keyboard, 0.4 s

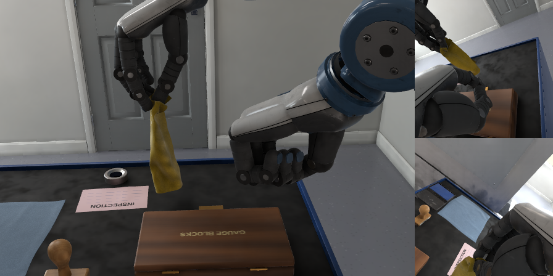R -93 250 689, -2 100 -6, -99 -3 -11, 0, tips 22 62 174, 31 80 178, 5 76 176, -17 74 172, -39 76 155. L 102 323 476, 0 100 0, 59 0 -81, 0, tips 47 -111 134, 41 -156 172, 8 -57 90, -14 -54 83, -31 -53 77. Camera 453, -1 43 90, 100 2 0

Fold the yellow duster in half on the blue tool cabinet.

R> r1 L> f1 s1
